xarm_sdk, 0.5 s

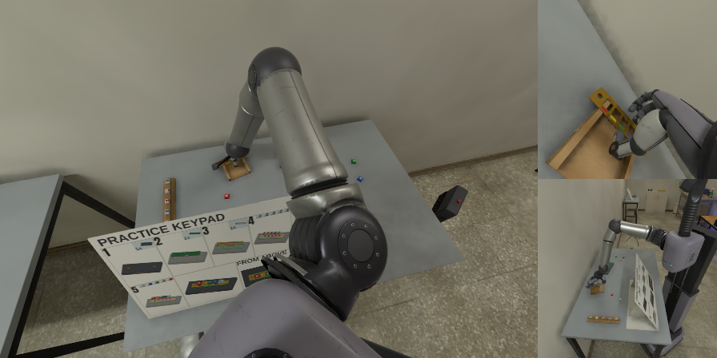R 515 -323 14, 0 0 -100, 92 -40 0, 25, tips 13 13 91, 13 65 91, 5 36 62, -8 34 55. Base. Head -50 60. Camera 95 -53 676, 33 -38 -86, -76 -65 0
arm.set_servo_cartesian([514.9, -322.5, 14.1, -180.0, -0.1, 66.3])
arm.set_gripper_position(265)
arm.move_thumb(12.6, 13.2, 90.6)
arm.move_index(13.2, 65.3, 91.3)
arm.move_middle(5.1, 36.4, 62.1)
arm.move_ring(-8.3, 33.5, 55.2)
base.move(0.0, 0.0, 0.0)
head.move(-49.6, 59.5)

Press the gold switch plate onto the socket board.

arm.set_servo_cartesian([514.6, -322.8, 11.0, -180.1, 0.0, 66.3])
arm.set_gripper_position(254)
arm.move_thumb(13.0, 13.7, 90.2)
arm.move_index(12.7, 64.6, 91.7)
arm.move_middle(5.2, 36.6, 62.1)
arm.move_ring(-8.3, 33.7, 55.2)
base.move(0.1, 0.0, 0.0)
